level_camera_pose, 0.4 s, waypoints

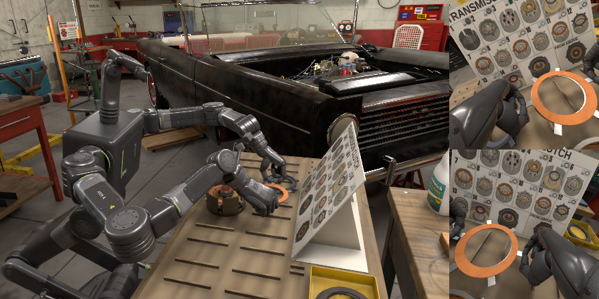R 105 571 844, 13 94 32, 92 0 -39, 0, tips 16 42 106, 19 52 107, 7 44 68, -10 41 61, -21 40 55. L 153 572 999, -7 96 -27, -97 -1 22, 0, tips 17 -42 106, 19 -50 107, 7 -43 69, -10 -41 61, -21 -41 55. Base. Camera 642, -1 40 92, 100 3 0
R526643461513594532592500461000t500500500i500500500m500500500r500500500l500500500 L538643500493596473403499522000t500500500i500500500m500500500r500500500l500500500 B500500500

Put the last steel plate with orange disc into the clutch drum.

R523637463513594532592500461000t501500499m500500501r500499501l500500501 L534638500493596472403499523000t501499499i500502499
